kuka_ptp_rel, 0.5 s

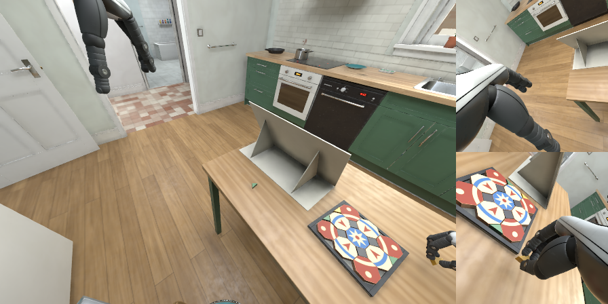R joints -16 55 36 98 86 -75 -48, 367 -513 65, 0 -1 -100, 83 56 0, 5, tips 15 38 124, 24 58 125, 6 57 125. L joints 122 50 -56 114 92 -115 61, 401 236 468, 0 0 -100, -100 0 0, 96, tips 15 12 123, 21 -106 124, 4 -106 125. Torso joints 299. Base. Camera 153 16 542, 73 14 -67, 19 -98 0

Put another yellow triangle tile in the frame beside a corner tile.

R: PTP_REL {A1 -8.63, A2 -8.71, A3 -1.08, A4 23.99, A5 -9.02, A6 2.03, A7 12.06}
R: GRIP(0.0)
L: PTP_REL {A1 0.01, A2 -0.05, A3 -0.02, A4 -0.02, A5 -0.01, A6 -0.01, A7 0.02}
